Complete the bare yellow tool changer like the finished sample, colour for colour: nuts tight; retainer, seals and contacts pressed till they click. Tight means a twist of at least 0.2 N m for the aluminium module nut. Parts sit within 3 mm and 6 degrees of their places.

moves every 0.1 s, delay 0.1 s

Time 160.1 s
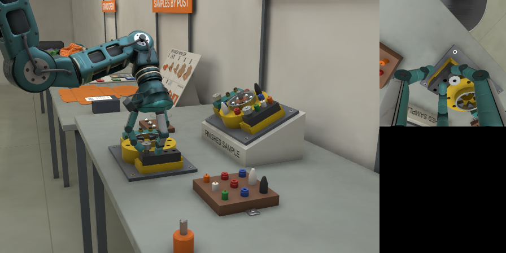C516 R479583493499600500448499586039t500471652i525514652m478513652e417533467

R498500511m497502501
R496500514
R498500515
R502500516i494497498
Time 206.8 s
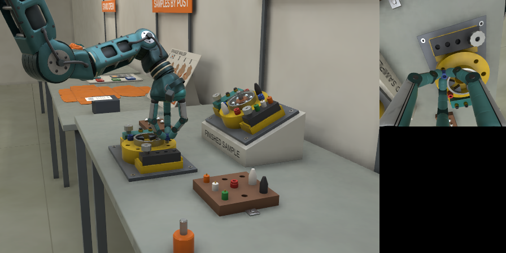C516 R486582517500600500409500541010t500490652i514508652m489507652e424530477

Rt501510495i485490491m512495494
Rt501510495i485490491m512495494
Rt501510495i485490491m512495494
R500501500t501510495i485490491m512495494
R500504501t501510495i485490491m512495494
R500505501t501510495i485490491m512495494
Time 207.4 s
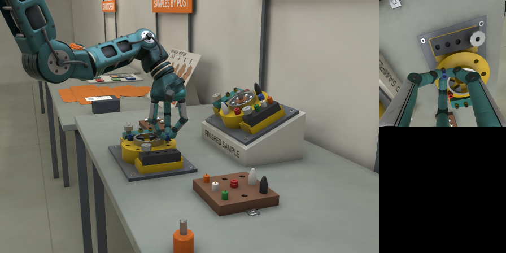C516 R486582517500600500409500541010t500490652i514508653m488507652e424530477

R500504500t501510495i485490491m512495494
R500503500t501510495i485490491m512495494
R500504500t501510495i485490491m512495494
R499505500i484490490m513495493
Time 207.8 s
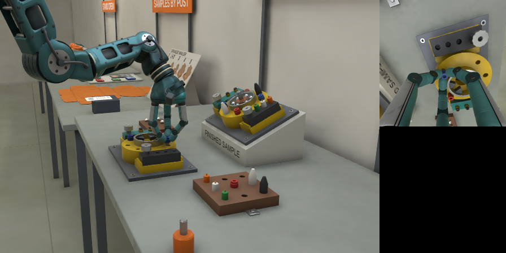C516 R486584517500600500409500541010t500490652i514508653m488507652e424530477

R499505500i484490490m513495493
R499504500t501512494i483489489m515494492
R499505500t501514493i481488488m517493491
R499505500t501514492i480487487m517492490
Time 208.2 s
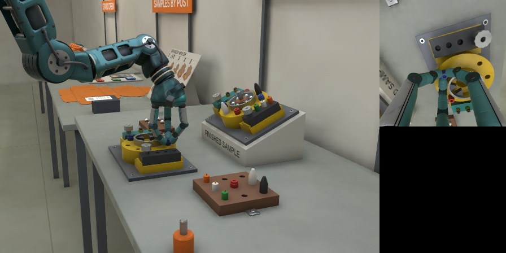C516 R486586517500600500409500541009t500490652i514508652m489507652e424530477

R499500500t501514492i480487487m517493490
Rt501514492i481487487m517493490
Rt501515492i481488488m517493490
Rt501514493i481487488m517493490
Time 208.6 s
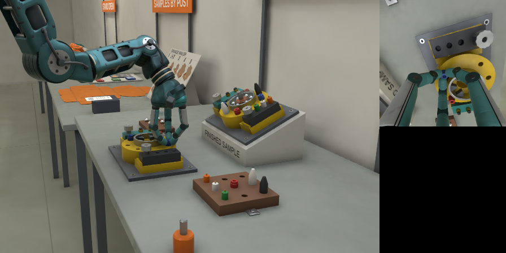C516 R487586517500600500409500541009t500490652i513508652m489506652e424530477

Rt501514493i481487488m517493490
Rt501514492i481487487m517493490
Rt501513494i484489490m515494492
Rt500505497i493495496m506497497
R498500500t500499500i501500500m499500500
Rt500499500
Rt500499500i501501500m499501500
Rt500498500i502501500m498501500
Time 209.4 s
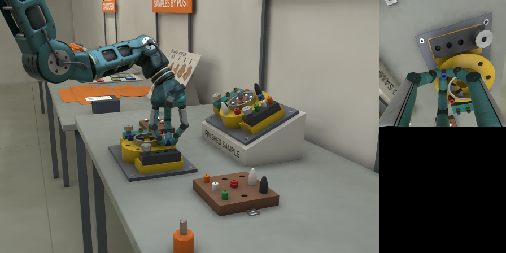C516 R486586517500600500409500541013t500487653i515508652m487507652e424530477

R499500500t500496499i504502500m496502500
R500492499t500490499i506504500m492505500
R502481497t500490499i504502500m494503500
R512479484500498500500t500494500i501501500m497502500
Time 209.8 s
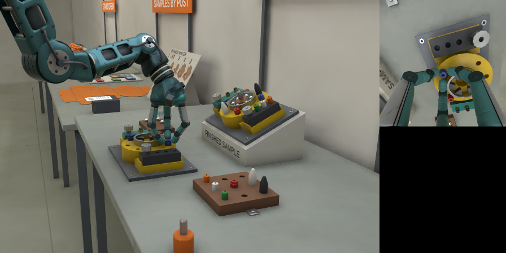C516 R486584517500600500409500541024t500480652i519511652m482510652e424530477

R523483468500497500500t500499500
R531491456500496500500t500502500
R534498451500496500500
R535503450500496500500
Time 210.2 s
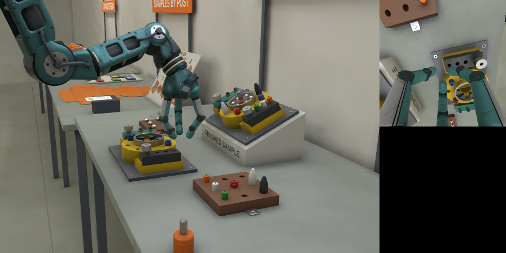C516 R496578502500600500407500536028t500477652i519511652m481511652e426530473

R536504451499495499500
R536504451499495499500
R535505453500496499500
R534507454500496499500
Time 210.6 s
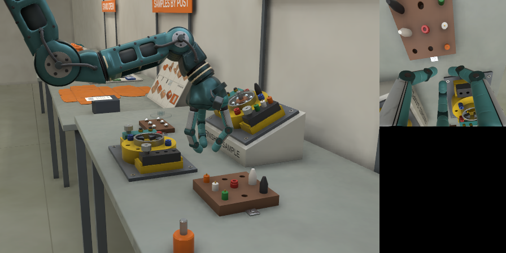C516 R512580481500600500405500530027t500478652i519511652m481511652e432529467

R531511457500496499500
R523517468500497499500
R514523480499498500500
R506522491
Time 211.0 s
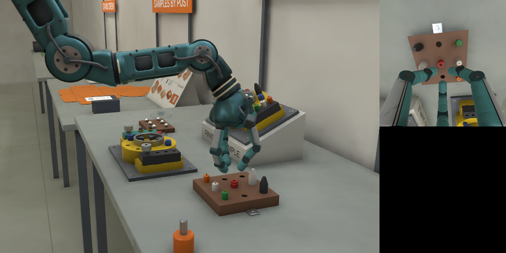C516 R524586464500600501403499525027t500478652i519511652m481511652e441526461

R501517498t500501500i499499500
R500510501500500499500t500504500i496498500m503498500
R500504501
R500501500t500504500i496498500
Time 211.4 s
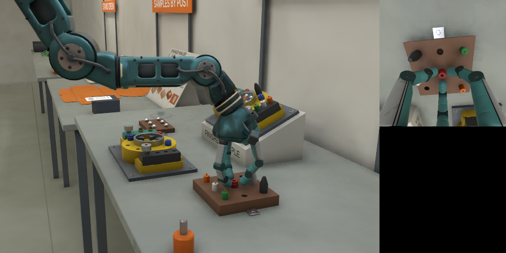C516 R525592463500600500403500524024t500480652i517510652m482511652e443525461

Rt500504500i496498500m503498500
Rt500504500i496498500m503498500
Rt500504500i496498500m503498500
Rt500504500i496498500m504498500
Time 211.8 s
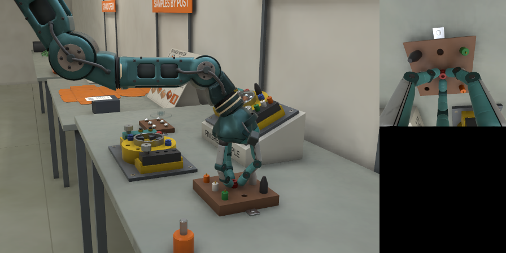C516 R525593463500600500403500524015t500485652i513508652m485509652e443525461

Rt500499500i499500500m504498500
Rt500502499i496498498m503498499
Rt500508496i489494494m509495495
Rt500512494i486492491m512493492
R500492501
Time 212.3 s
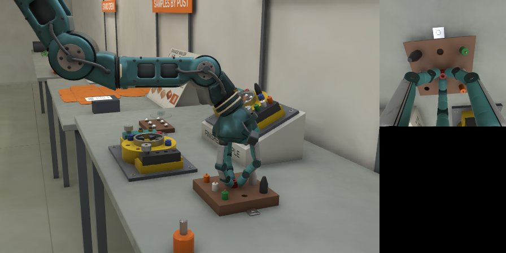C516 R525593463500600500403500524012t500486652i512507653m487507652e443525461

R498482502
R489474509500498500500t500509496
R477471518500496500500i486492492
R466476527500494500500t500510495i484491491m512493493
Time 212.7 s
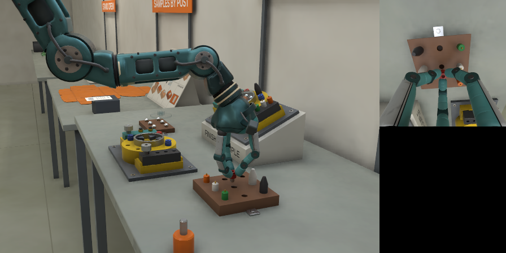C516 R523586465500600500403500523010t500487651i512507652m488507651e440526461

R458483533500493500500t500512494i483490489m514492492
R455489535500492501500t500514493i481489488m516491491
R454493536500492501500
R455495536500492501500t500513493i481488488
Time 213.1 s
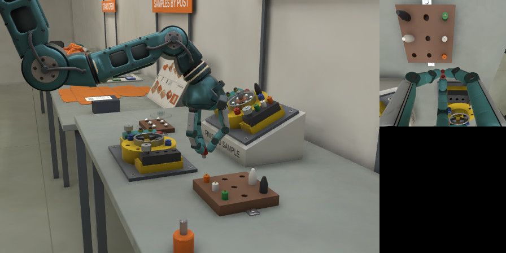C516 R506577478501600500401501513009t500488652i512507652m488507651e426531463

R455494535500492501500
R454494535501493501500
R454495536501493501500
R456497535500492501500
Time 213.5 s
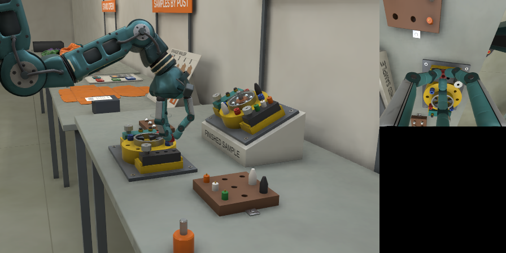C516 R487575493501600500400501502009t500488652i512507652m488507651e413534462

R459500533500493501500
R468508527500494501500
R477515520501496501500
R487517511501498501500t500511494i482489488m514493491
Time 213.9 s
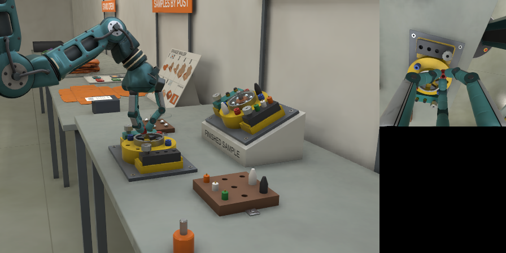C516 R470575507501600499400501491009t500488651i512507652m488507651e407534460

R495515503t500510495i484490490m512494493
R499509500t500508496i486491491m510495494
R500504500i486491492m510495495
Ri486491492m511495495
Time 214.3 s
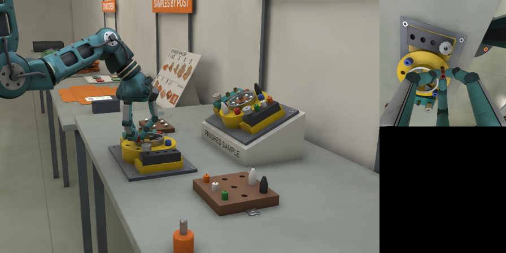C516 R466581509500600500401500490010t500488652i512507652m488507651e406534459

Ri486491492m511495495
Ri486491492m511495494
Ri486491492m511495494
Ri486491492m512495494
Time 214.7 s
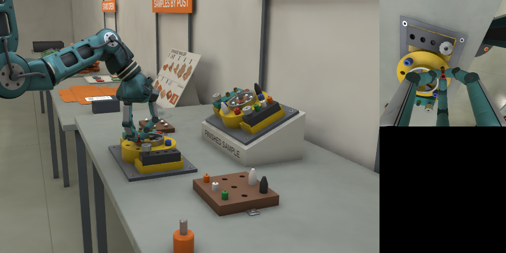C516 R466581510500600500401500490010t500488652i512507652m488507652e406534459

Ri486491491m511495494
Rt501508496i486490491m511495494
R501501500t501508496i486490491m511495494
R502504500t501508496i486491491m511496494
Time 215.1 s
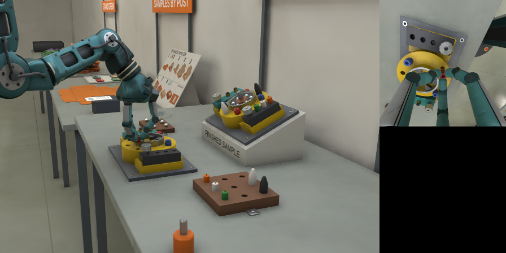C516 R466581510500600500401500490010t500488652i512507652m488507652e406534459

R501505500t501508496i486491491m511496494
R500504500t501508496i486490491m511496494
R500504500t501509496i486491492m511496494
R500504500t501509496i487491492m511496494
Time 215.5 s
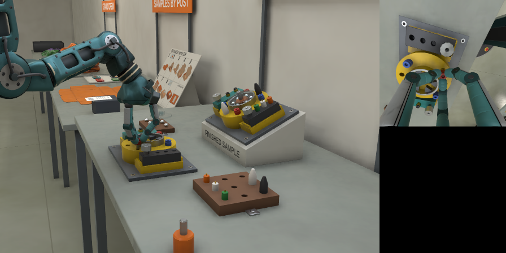C516 R467583510500600500401500490010t500487652i512507652m488507651e406534459

R500504499t501509496i487491492m511496495
R500504500t501509495i486491491m511496494
R501504500t501509495i486490491m511496494
R501504500t501509495i486490491m511496494
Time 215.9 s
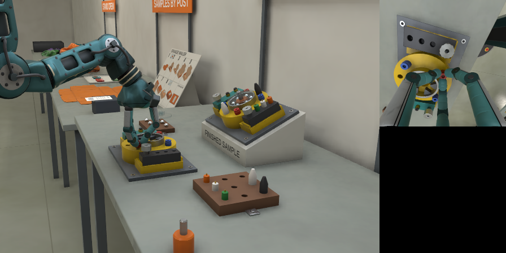C516 R467585509500600500401500490010t500487652i512507652m488507651e405534459

R500504500t501508496i486490492m511496495
R500504500t501508496i486490492m511496495
R500504500t501508496i486490492m512496495
R500500500t501510495i485489490m514494493
